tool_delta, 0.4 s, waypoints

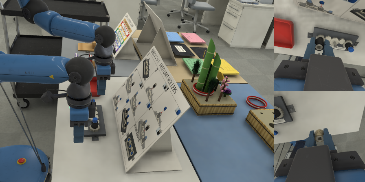R -105 549 584, 0 100 0, 21 0 -98, 24. L -68 548 852, 0 100 1, 23 1 -97, 24. Base. Camera 651, 7 53 84, 99 -14 0

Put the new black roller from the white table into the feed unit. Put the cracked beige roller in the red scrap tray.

R500502500500500500476 L470564510499500497476 B500500500
